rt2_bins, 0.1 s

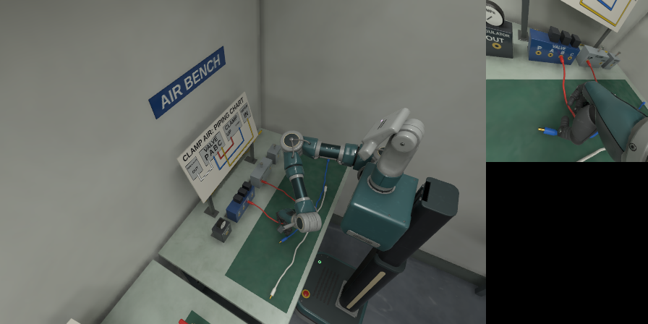R 322 104 55, 9 12 -99, 81 -59 0, 13, tips 17 27 106, 17 67 108, 6 43 74, -10 40 66, -21 39 59. Base. Camera 124 609 1081, 41 -54 -74, -84 -54 -7

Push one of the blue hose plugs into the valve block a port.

0 121 135 121 128 128 136 221 128 128 128 128 128 128 128 128 128 128 128 128 128 128 128 128 128 128
